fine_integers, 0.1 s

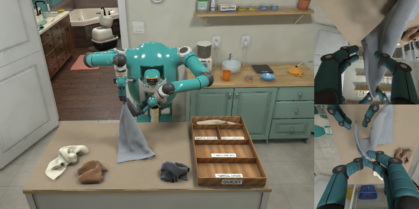R 522 -154 1113, 0 0 -100, 100 -1 0, 0, tips 0 -3 142, 12 8 145, -12 1 143. L 495 -76 1011, -4 -76 -64, 100 -6 0, 34, tips 0 26 145, 12 -26 146, -12 -25 147. Base. Camera 1977 69 1878, -87 -2 -48, 0 100 -3
52200,-15404,111304,-22281,-22129,12,0,0,-346,14241,1151,808,14531,-1152,114,14316,49481,-7556,101122,17592,16614,-8162,3448,0,2620,14541,1152,-2550,14598,-1151,-2526,14655,0,0,0

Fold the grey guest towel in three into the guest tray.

52183,-15416,111307,-22284,-22122,8,0,0,1169,13297,1151,-875,13734,-1152,-892,13796,49481,-8356,100322,17582,16616,-8149,3454,0,2635,14505,1151,-2550,14699,-1151,-2432,14609,-1,7,0
